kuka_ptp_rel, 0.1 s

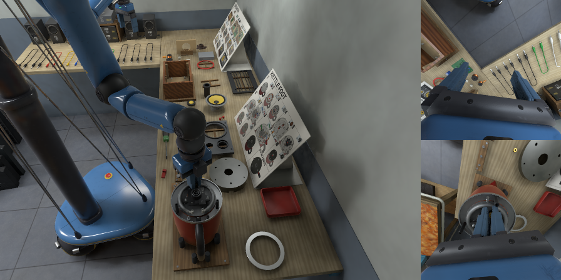R joints 84 17 88 0 -105 14, 125 -671 216, 0 0 -100, 99 -14 0, 10. L joints 12 18 97 0 -114 -3, 520 309 271, 0 0 -100, -16 99 0, 94. Torso joints 827. Base. Camera -157 -1033 841, 49 51 -70, 72 -69 0

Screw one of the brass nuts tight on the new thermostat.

R: PTP_REL {A1 -0.02, A2 0.02, A3 0.04, A4 -0.01, A5 -0.05, A6 0.02}
R: GRIP(0.2)
